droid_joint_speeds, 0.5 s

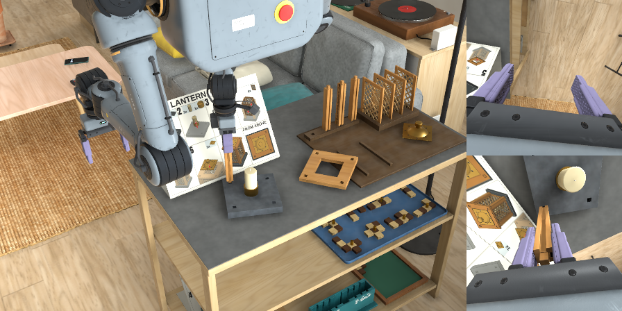R joints 39 26 -91 96 -65 -47 81, 269 -83 993, 0 0 -100, -93 38 0, 25. L joints -27 -2 6 126 4 -100 -10, 275 280 1109, 0 0 -100, 0 100 0, 94. Torso joints 762. Base. Camera -991 533 1966, 72 -36 -59, -48 -87 -5

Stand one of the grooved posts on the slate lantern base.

[-0.01, 0.00, -0.01, -0.03, 0.04, 0.00, -0.03, 1.00, 0.00, 0.00, 0.00, 0.00, 0.00, 0.00, 0.00, 0.00, 0.000, 0.000, 0.000, 0.000]
